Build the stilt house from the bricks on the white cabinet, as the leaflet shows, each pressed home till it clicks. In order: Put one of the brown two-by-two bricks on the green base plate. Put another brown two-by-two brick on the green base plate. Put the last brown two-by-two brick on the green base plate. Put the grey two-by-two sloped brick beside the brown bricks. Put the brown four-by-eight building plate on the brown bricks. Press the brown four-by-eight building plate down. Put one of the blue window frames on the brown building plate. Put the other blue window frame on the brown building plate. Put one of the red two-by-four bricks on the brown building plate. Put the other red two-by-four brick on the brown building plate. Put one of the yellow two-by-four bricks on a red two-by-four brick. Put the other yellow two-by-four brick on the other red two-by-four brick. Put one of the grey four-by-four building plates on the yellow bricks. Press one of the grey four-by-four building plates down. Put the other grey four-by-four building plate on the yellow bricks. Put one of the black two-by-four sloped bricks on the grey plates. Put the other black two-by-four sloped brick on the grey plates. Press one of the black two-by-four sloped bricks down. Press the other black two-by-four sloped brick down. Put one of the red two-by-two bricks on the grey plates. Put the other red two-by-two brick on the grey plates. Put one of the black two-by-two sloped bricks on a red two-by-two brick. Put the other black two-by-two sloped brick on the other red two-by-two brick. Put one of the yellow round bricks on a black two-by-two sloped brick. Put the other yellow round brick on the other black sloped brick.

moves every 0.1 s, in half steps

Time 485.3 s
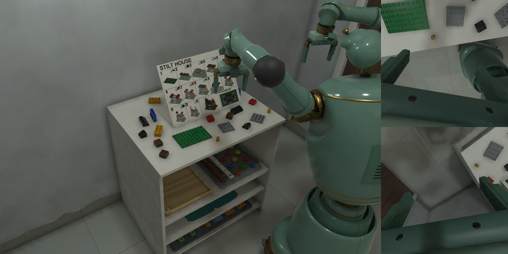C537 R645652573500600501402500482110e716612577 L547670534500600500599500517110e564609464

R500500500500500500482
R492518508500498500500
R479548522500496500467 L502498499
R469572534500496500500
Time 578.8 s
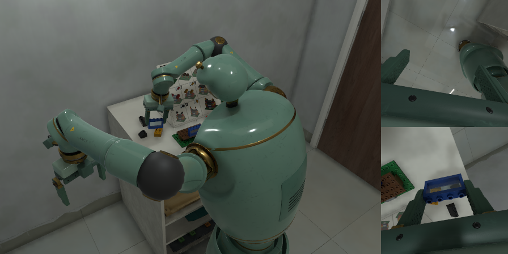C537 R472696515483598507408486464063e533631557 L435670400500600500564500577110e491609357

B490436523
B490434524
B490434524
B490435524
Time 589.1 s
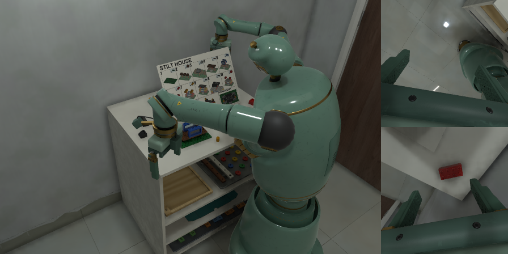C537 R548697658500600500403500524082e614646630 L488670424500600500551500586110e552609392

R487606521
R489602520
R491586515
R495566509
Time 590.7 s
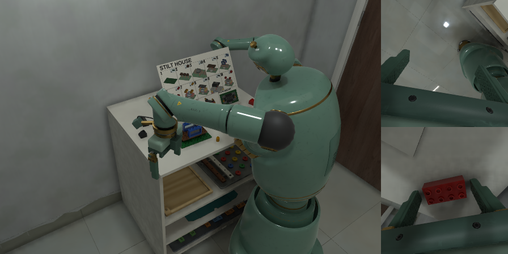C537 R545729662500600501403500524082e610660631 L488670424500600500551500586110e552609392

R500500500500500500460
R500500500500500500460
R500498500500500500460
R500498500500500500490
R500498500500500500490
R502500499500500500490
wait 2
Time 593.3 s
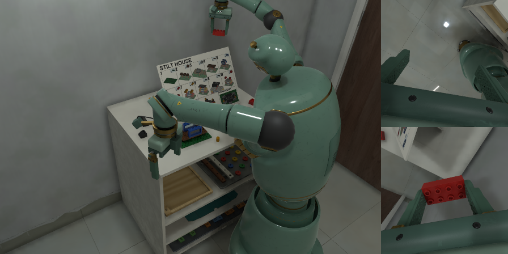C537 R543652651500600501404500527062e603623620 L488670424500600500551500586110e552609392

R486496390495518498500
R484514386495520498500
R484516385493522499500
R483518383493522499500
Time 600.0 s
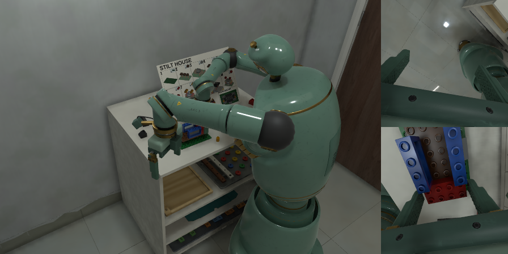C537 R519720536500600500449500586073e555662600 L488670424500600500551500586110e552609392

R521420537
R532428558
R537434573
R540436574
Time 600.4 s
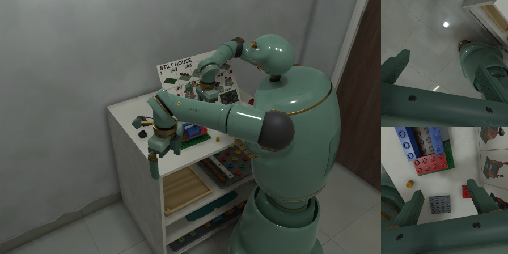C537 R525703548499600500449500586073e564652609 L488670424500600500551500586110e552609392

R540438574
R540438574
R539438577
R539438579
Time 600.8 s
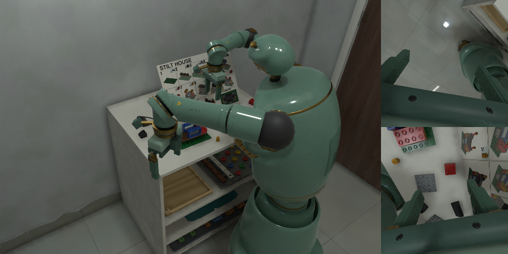C537 R533690563499600500449500586073e579644619 L488670424500600500551500586110e552609392

R541438578
R540436576
R540438574
R540438576
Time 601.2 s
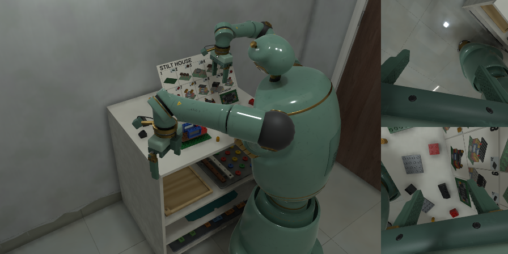C537 R541677579499600500449500586073e596638625 L488670424500600500551500586110e552609392

R540438576
R540438574
R540436574
R540436574
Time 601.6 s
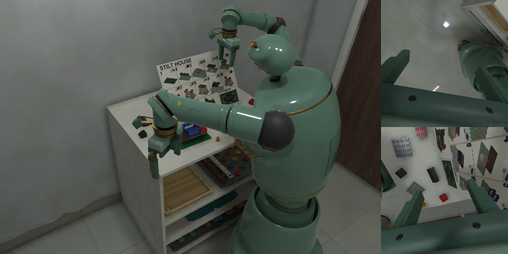C537 R549664594499600499448500586073e611633626 L488670424500600500551500586110e552609392

R536440571
R530448563
R520468539
hold
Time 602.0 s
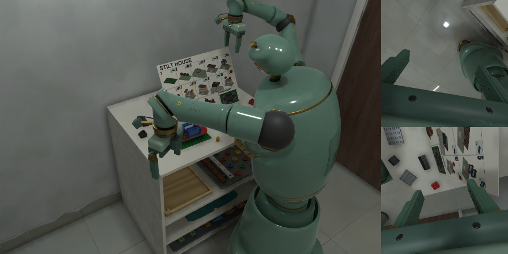C537 R555655606499600499449500586073e620629624 L488670424500600500551500586110e552609392

hold
hold
hold
hold
R500498500 B500500499
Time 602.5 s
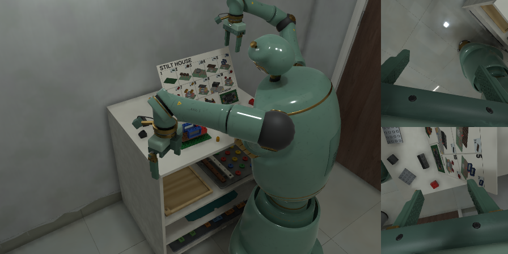C537 R556654607500600500449500586073e620629624 L488670424500600500551500586110e552609392

B499502497
B498506493
B497510488
B497513484
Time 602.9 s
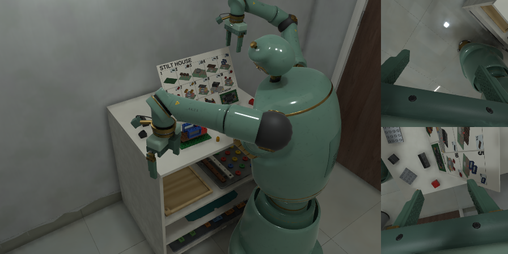C537 R557654606500600500450500587073e622629622 L487670425500600500552500585110e550609391

B496516480
B495519476
B494522471
B493525468
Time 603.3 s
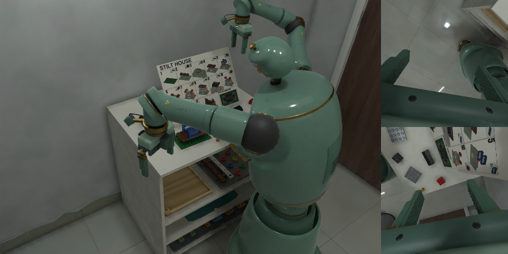C537 R563654603500600500455500589073e629629614 L481670426500600500557500582110e542609388

B493529464
B492532461
B491534457
B491537453
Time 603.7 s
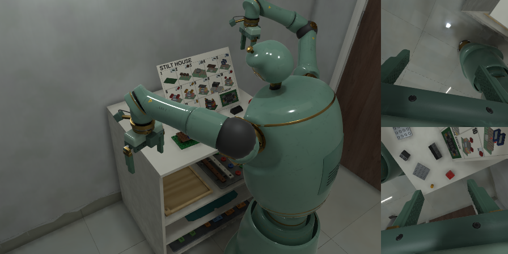C537 R573654594500600500467500594073e639629599 L470670429500600500567500574110e527609385

B491540450
B490542447
B489544444
B489547441
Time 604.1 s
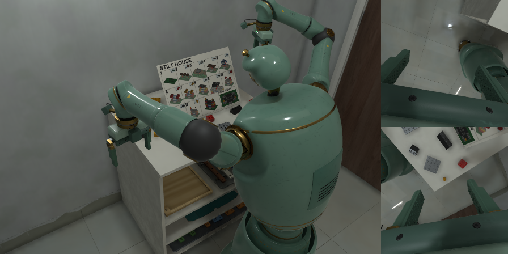C537 R584654585500600500480500598073e651629577 L460670434500600500576500565110e508609383

B489549439
B488551436
B488553434
B488554432
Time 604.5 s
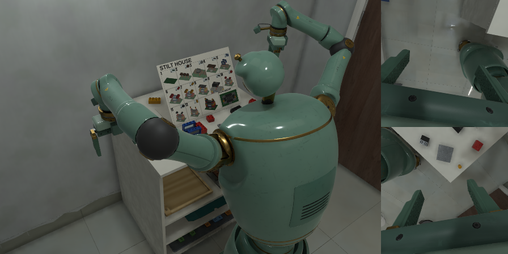C537 R597654566500600500500500600073e660629549 L445670445500600500588500548110e484609384

B488556430
R500500500499500498500 B487557429
B487558427
B487559426
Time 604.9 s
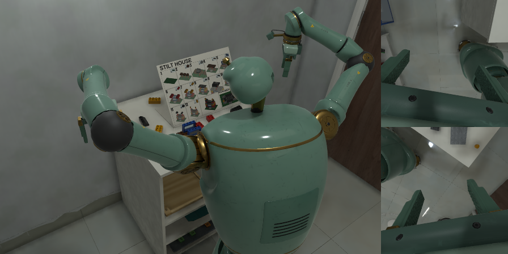C537 R606654546500600500521500598073e664628516 L432670458500600500596500529110e458609391

B487560425
B487561424
B487561424
B486561424
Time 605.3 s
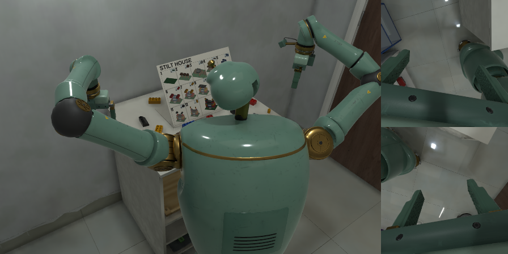C537 R611654523500600500542500591073e661628480 L422670475500600500600500507110e432609404

B486560424
B487561424
B487561425
B487560425
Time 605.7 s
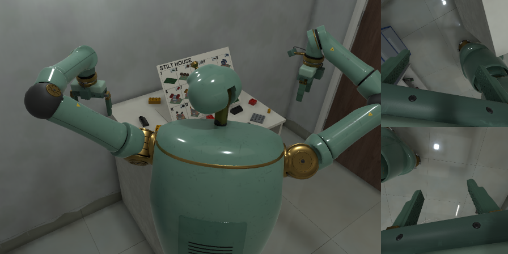C537 R611654502500600500558500581073e650628446 L416670491500600500599500488110e410609422

B487559426
B487558427
B487557429
B488556430
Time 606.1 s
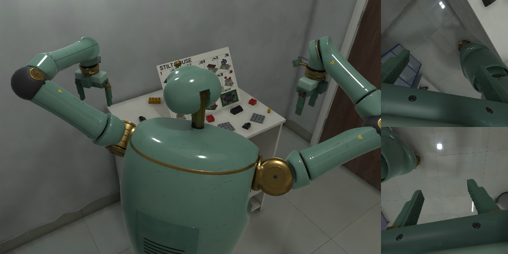C537 R606654479500600499574500567073e633628417 L414670511500600500594500467110e393609444

B488554432
B488552434
B488551436
B489549439
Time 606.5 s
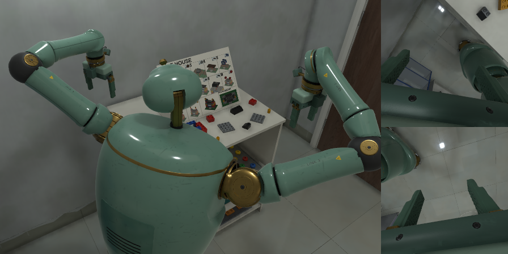C537 R596654457500600499587500549073e612628393 L415670530500600500585500447110e382609466

B489547442
B490544445
B490542447
B490540450
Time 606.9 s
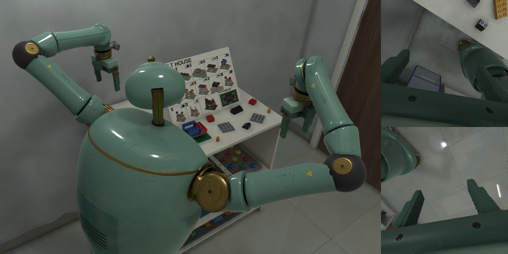C537 R586654443500600499594500534073e591628377 L419670544500600500575500434110e376609487

B491537454
B492534457
B492531461
B492528464
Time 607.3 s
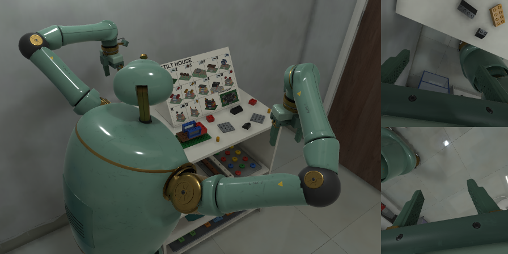C537 R576654433500600499598500522073e573628367 L424670555500600500566500425110e373609503

B493525468
B494522472
B495519476
B496516480
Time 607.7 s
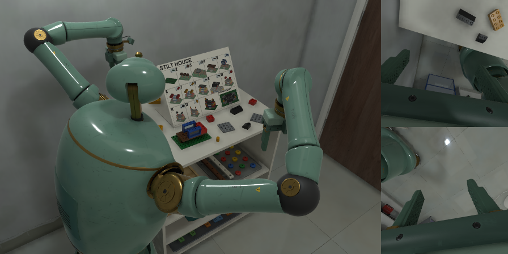C537 R569654427500600499599500514073e560628362 L428670561500600500559500420110e373609514

B497513484
B498509489
B498506493
hold
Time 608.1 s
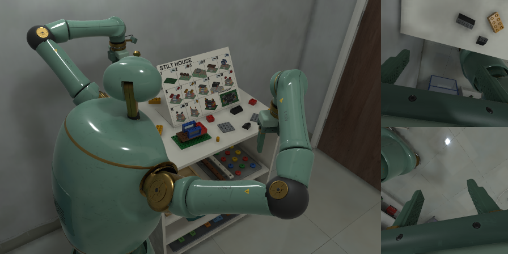C537 R566654425500600499599500510073e555628360 L430670564500600500556500417110e373609519

hold
hold
hold
hold
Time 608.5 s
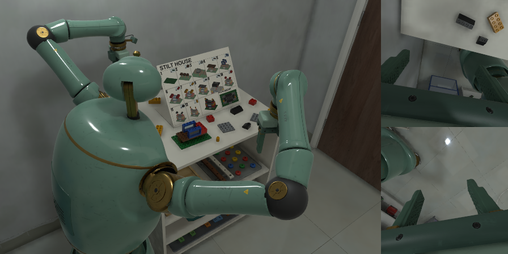C537 R566654425500600499600500510073e555628360 L430670564500600500556500417110e373609519

L522502530501500497492e502526545
L545506561504500494482e510550585
L559512583506500493500e524548594
L561512587508502492491
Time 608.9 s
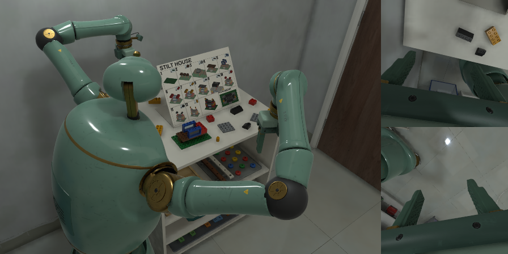C537 R566654425500600499600500510073e555628360 L437671575503600501556500417092e376616533

L562516584507502490500
L563524583507500490500
L561540582507500490500
L557554578507502490500
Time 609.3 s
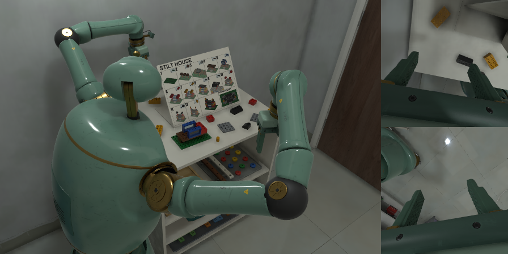C537 R566654425500600499600500510073e555628360 L449675590507600504556500417083e387621547

L551566571509502490500
L549574566509500490503
L547578562509500490500
L545580561509500490496
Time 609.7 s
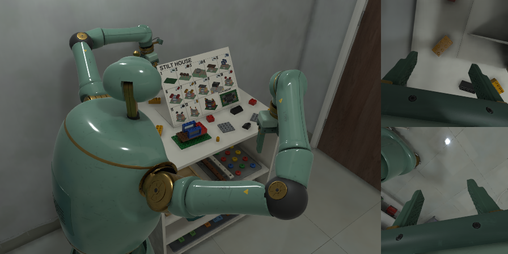C537 R566654425500600499599500510073e555628360 L460689604513599508555499416086e396630556

L545580561509502490500
L547578560507502490500
L553572560508500492500
L559564559506500495500
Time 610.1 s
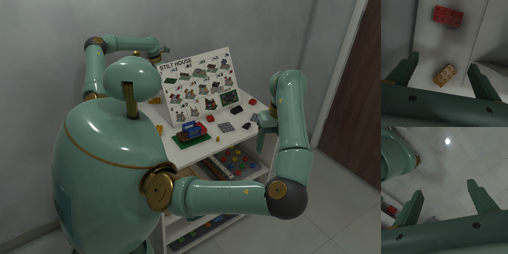C537 R566654425500600499599500510073e555628360 L471708618519597512554499416082e408637563

L569552557505500496500
L571544552
L558542538
L538542522e547548507
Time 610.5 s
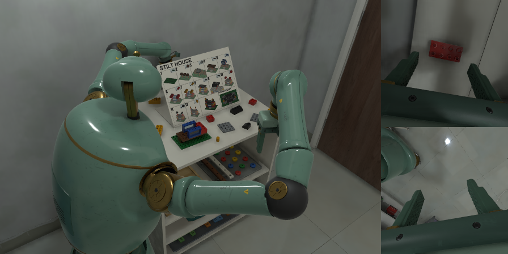C537 R566654425500600499599500510073e555628360 L484718628521597513554500416082e428645567

L518526512e519532504
L504510505e505512502
hold
hold
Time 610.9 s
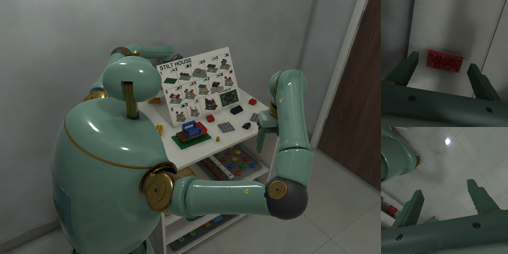C537 R566654425500600499599500510073e555628360 L486721630521597514554500416082e431649567

hold
hold
L500496500
hold
hold
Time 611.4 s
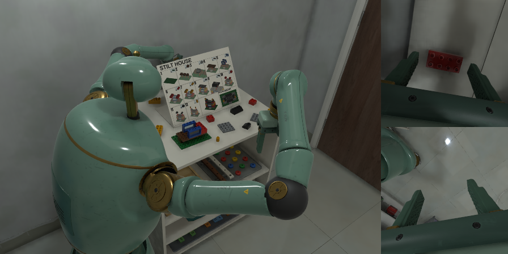C537 R566654425500600499600500510073e555628360 L486721630521597514554500416082e431649567

hold
L499520498
L499538498
L499536498
